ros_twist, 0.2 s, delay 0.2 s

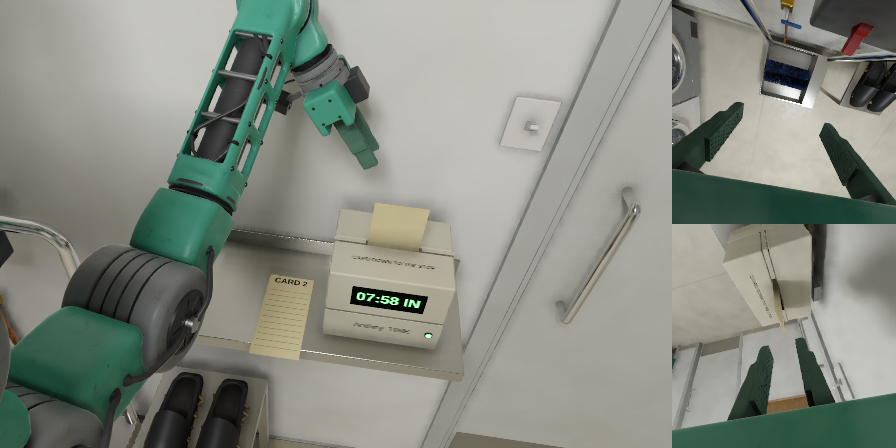R 523 -475 326, 0 -57 -82, 100 1 0, 30. L 394 358 23, 0 0 -100, 0 -100 0, 104. Base. Camera -86 -457 735, 75 3 -67, 11 -99 8

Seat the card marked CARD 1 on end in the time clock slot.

right_twist: {linear: {x: 0.000, y: 0.000, z: 0.000}, angular: {x: 0.00, y: 0.00, z: 0.00}}
right_gripper: {position: 0.030}
left_twist: {linear: {x: 0.000, y: 0.000, z: 0.000}, angular: {x: 0.00, y: 0.00, z: 0.00}}
left_gripper: {position: 0.104}
cmd_vel: {linear: {x: 0.000, y: 0.000}, angular: {z: 0.00}}
